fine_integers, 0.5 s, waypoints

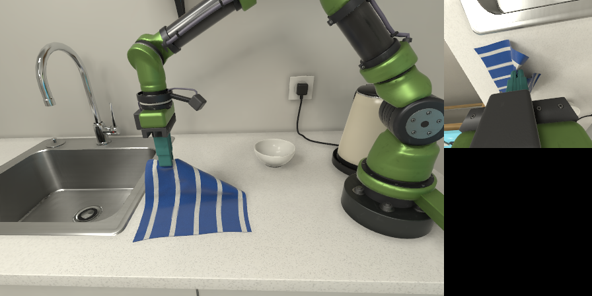R 478 -32 116, 0 0 -100, 4 -100 0, 2. Camera 314 435 373, 7 -89 -44, -100 -5 -5
47781,-3190,11646,-31382,-680,8,235

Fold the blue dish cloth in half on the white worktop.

47708,1139,9961,-31364,-1000,9,0
